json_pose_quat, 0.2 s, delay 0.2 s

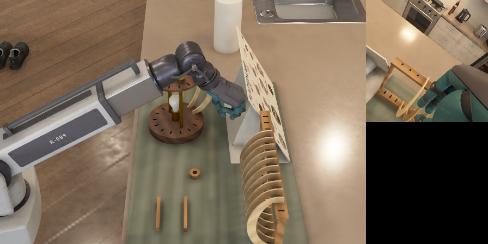R 694 -13 1237, -2 8 -100, 97 -26 -4, 9, tips 15 36 122, 23 59 122, 6 60 123, -9 31 78, -18 32 71. Base. Camera 277 -1150 2233, 19 74 -65, 97 -26 -1
{"arm": {"position": [0.694, -0.013, 1.237], "rotation": [0.039, -0.792, -0.609, -0.016], "gripper": 0.009, "thumb": [0.015, 0.036, 0.122], "index": [0.023, 0.059, 0.122], "middle": [0.006, 0.060, 0.123], "ring": [-0.009, 0.031, 0.078], "little": [-0.018, 0.032, 0.071]}, "base": [0.000, 0.000, 0.000]}

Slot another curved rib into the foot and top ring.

{"arm": {"position": [0.694, -0.061, 1.235], "rotation": [0.046, -0.875, -0.480, -0.048], "gripper": 0.008, "index": [0.024, 0.060, 0.122], "ring": [-0.008, 0.031, 0.078]}}
